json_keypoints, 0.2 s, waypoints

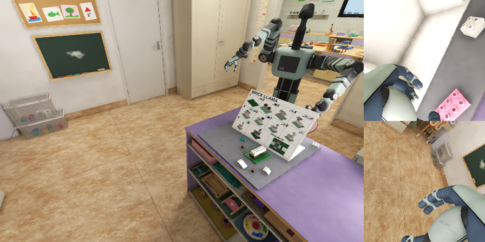R 523 -302 333, 0 0 -100, 50 -87 0, 47, tips 13 9 104, 20 69 105, 5 69 105, -8 34 55. L 600 278 59, 0 0 -100, -84 54 0, 27, tips 13 -12 90, 13 -67 91, 5 -37 62, -8 -34 56. Base. Camera 1770 372 752, -59 -59 -55, -69 72 -3
{"right": {"points": [523.1, -301.6, 452.9, 506.0, -273.1, 332.9, 539.2, -331.1, 333.0], "thumb": [12.5, 9.4, 104.2], "index": [19.8, 68.9, 105.4], "middle": [5.2, 68.9, 104.9], "ring": [-8.5, 34.0, 55.3]}, "left": {"points": [600.4, 278.5, 179.3, 580.4, 291.2, 59.3, 620.4, 265.7, 59.3], "thumb": [12.8, -11.9, 90.4], "index": [13.1, -67.2, 91.1], "middle": [5.5, -36.6, 62.0], "ring": [-8.5, -33.8, 55.9]}, "base": [0.0, 0.0, 0.000]}

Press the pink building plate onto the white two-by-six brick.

{"right": {"points": [523.0, -301.7, 452.9, 505.9, -272.9, 332.8, 539.3, -331.4, 332.9], "thumb": [12.6, 9.5, 104.3], "index": [19.7, 69.0, 105.4], "middle": [5.1, 69.4, 104.8]}, "left": {"points": [599.9, 277.8, 180.2, 579.6, 290.8, 60.2, 620.0, 265.0, 60.2], "thumb": [12.7, -11.8, 90.4], "index": [13.2, -67.6, 90.9], "middle": [5.5, -36.6, 61.9], "ring": [-8.5, -33.8, 56.1]}, "base": [0.0, 0.2, 0.000]}
